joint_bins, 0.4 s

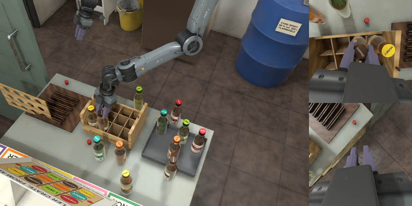R joints -11 27 -13 115 -36 -73 73, 407 -252 1125, 39 -8 -92, -21 -98 0, 15. L joints 21 8 -29 64 -9 -62 46, 577 154 1032, 34 6 -94, 17 -99 0, 29. Torso joints 788. Base. Camera 968 822 2134, -45 -40 -80, -73 68 6

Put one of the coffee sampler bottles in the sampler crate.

128 128 128 128 128 128 128 40 129 127 128 126 128 128 128 105 128 128 128 128
